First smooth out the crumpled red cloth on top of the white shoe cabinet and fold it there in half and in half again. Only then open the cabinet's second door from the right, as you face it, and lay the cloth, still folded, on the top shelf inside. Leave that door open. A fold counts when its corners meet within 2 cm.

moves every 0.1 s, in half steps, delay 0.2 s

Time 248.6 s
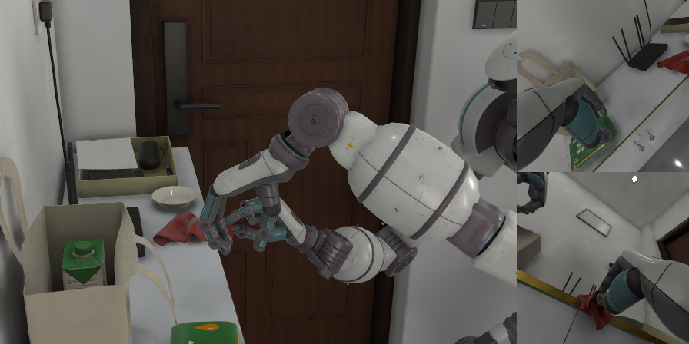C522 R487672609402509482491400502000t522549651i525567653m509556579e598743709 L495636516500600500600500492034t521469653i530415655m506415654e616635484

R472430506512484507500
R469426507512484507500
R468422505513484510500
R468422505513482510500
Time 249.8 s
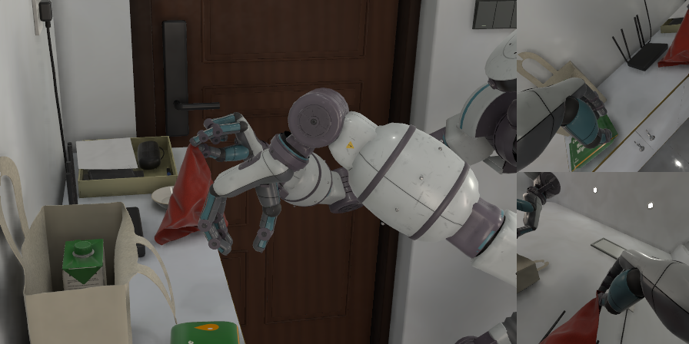C522 R469626610412500453513404476000t522549651i525566653m509556579e565706731 L495636516500600500600500492034t521469653i530415655m506415654e616635484

hold
R500500500
hold
hold
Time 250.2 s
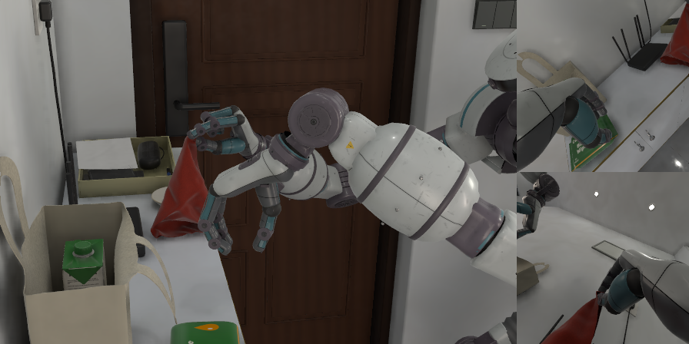C522 R468624610413500451515404475000t522549651i525566653m509556579e563702732 L495636516500600500600500492034t521469653i530415655m506415654e616635484

hold
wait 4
R500500497
R502498494501498498500
R503496490501496498500
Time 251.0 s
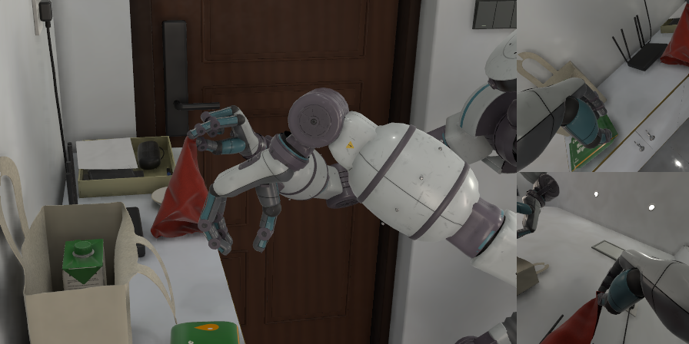C522 R468624610413499451515404475000t522549651i525566653m509556579e563702732 L495636516500600500600500492034t521469653i530415655m506415654e616635484

R504492488501496498500
R504494485501494498500
R506492482502492497500e488474509
R509492479502490497500e486464512
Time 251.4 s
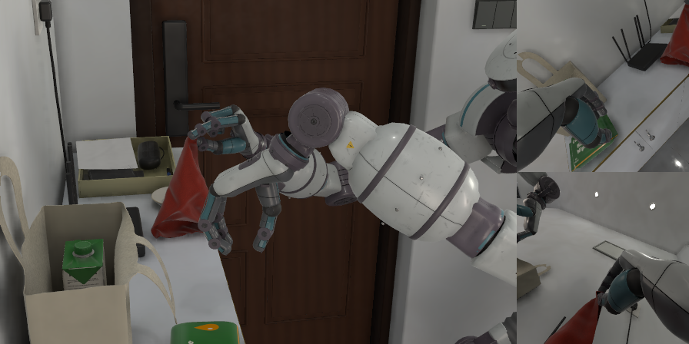C522 R469623609414500449514404475000t522549651i525566653m509556579e562700732 L495636516500600500600500492034t521469653i530415655m506415654e616635484

R510488477502490497500e483460512
R511488473502488494500e481460508
R512490469502488494500e480454510
R510488467504486495500e480448510
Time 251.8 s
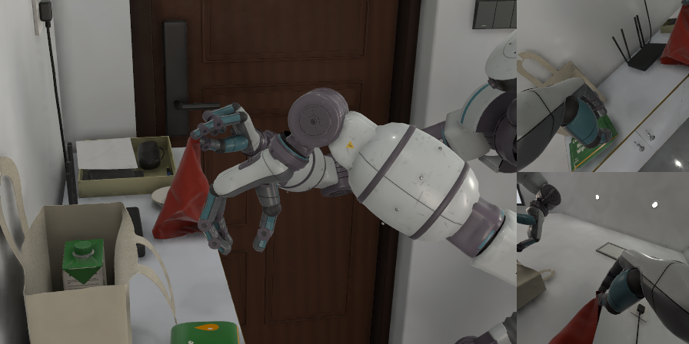C522 R471621604418503443514404474000t522549651i525566653m509556579e559694734 L495636516500600500600500492034t521469653i530415655m506415654e616635484

R513488467504486495500e481446508
R514486465505486494500e479444507
R515488464505484494500e479440507
R515490461506482492500e481436505
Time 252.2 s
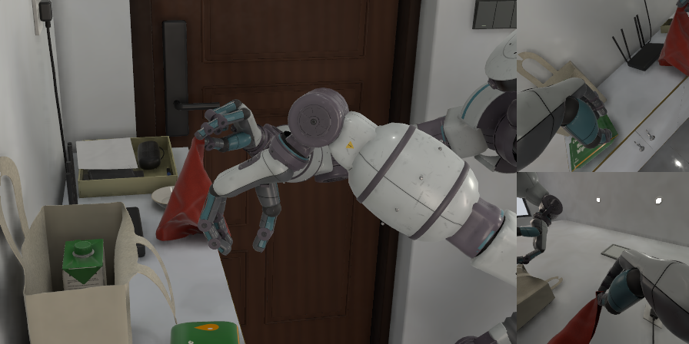C522 R474619596424508436513404473000t522549651i525566653m509556579e555684735 L495636516500600500600500492034t521469653i530415655m506415654e616635484

R518488461506482492500e480432502
R520488458506482492500e480430500
R520490455509482492500e481428495
R522488452510480490500e482426491
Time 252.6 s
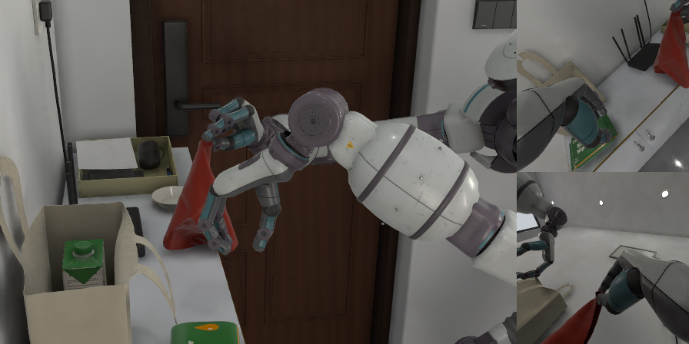C522 R478617587433514427511405471000t522549651i525566653m509556579e550671736 L495636516500600500600500492034t521469653i530415655m506415654e616635484

R527490445511476489500e482428484
R528494441514474488500e482438474
R532494436517474488500e482460461 L500500500
R531498433520474488500e482494445
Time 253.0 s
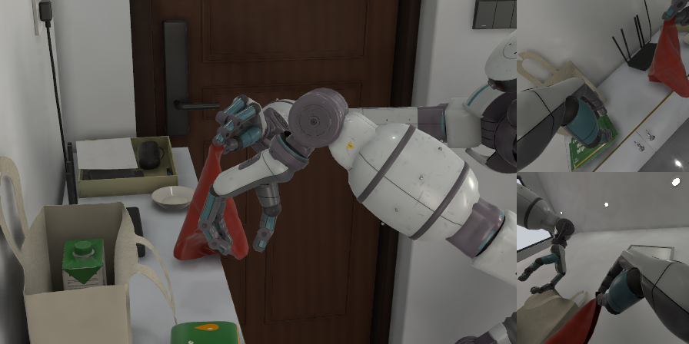C522 R483615576446523419510406466000t522549651i525566653m509556579e546656733 L495636516500600500600500492034t521469653i530415655m506415654e616635484

R529502436521476486500e481522433
R527506440523480487500e484528427
R525510438528484486500e483508424
R523512434536488483500e484470427
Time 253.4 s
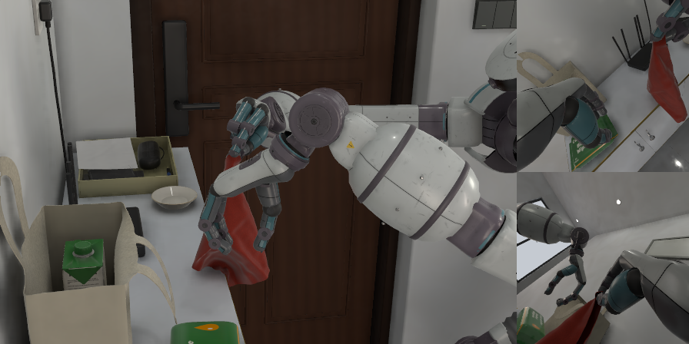C522 R491615562464539415509411455000t522549651i525566653m509556579e542653722 L495636516500600500600500492034t521469653i530415655m506415654e616635484

R514516443540496481500e485434438
R501510460538508481500e491416460
R490506480531516483500e496418476
R483500492525522487500e499422484
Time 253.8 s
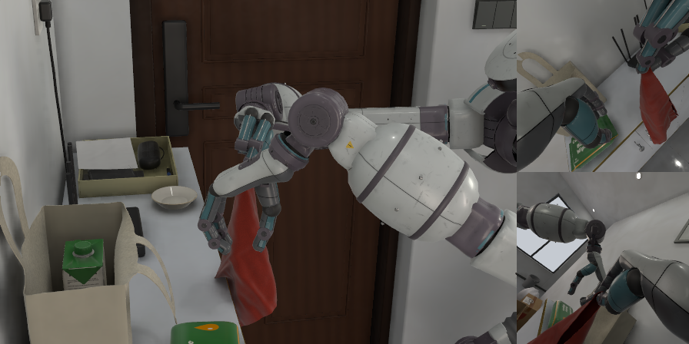C522 R496619549478563426503424435000t522549651i525566653m509556579e539648706 L495636516500600500600500492034t521469653i530415655m506415654e616635484

R480496500523526487500
R479492504520528488500
R475488509519530489500
R473484512517532488500e508430486
